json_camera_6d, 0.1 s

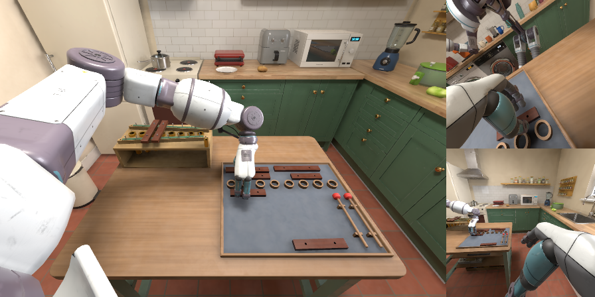R 585 326 -62, -47 47 75, 33 -69 64, 119, tips 21 -13 152, 30 130 154, 6 130 155. L 65 145 667, 0 79 61, 0 -61 79, 31, tips 21 -32 153, 34 -84 155, 9 -84 154. Base. Head 40 38. Camera 1371, 0 -79 -61
{"right": {"position": [0.585, 0.326, -0.062], "rotation": [-0.821, -0.545, -0.171, 0.328, -0.694, 0.642], "gripper": 0.119, "thumb": [0.021, -0.013, 0.152], "index": [0.030, 0.130, 0.154], "middle": [0.006, 0.130, 0.155]}, "left": {"position": [0.065, 0.145, 0.667], "rotation": [-1.000, 0.001, -0.005, -0.005, -0.614, 0.789], "gripper": 0.031, "thumb": [0.021, -0.032, 0.153], "index": [0.034, -0.084, 0.155], "middle": [0.009, -0.084, 0.154]}, "base": [0.000, 0.000, 0.000], "head": [0.705, 0.662]}

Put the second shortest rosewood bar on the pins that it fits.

{"right": {"position": [0.585, 0.326, -0.062], "rotation": [-0.820, -0.546, -0.171, 0.328, -0.693, 0.642], "gripper": 0.119, "thumb": [0.021, -0.013, 0.152], "index": [0.030, 0.130, 0.154], "middle": [0.006, 0.130, 0.155]}, "left": {"position": [0.065, 0.155, 0.676], "rotation": [-1.000, 0.000, -0.006, -0.005, -0.614, 0.790], "gripper": 0.032, "thumb": [0.021, -0.032, 0.153], "index": [0.034, -0.084, 0.155], "middle": [0.009, -0.084, 0.154]}, "base": [0.000, 0.000, 0.000], "head": [0.705, 0.662]}
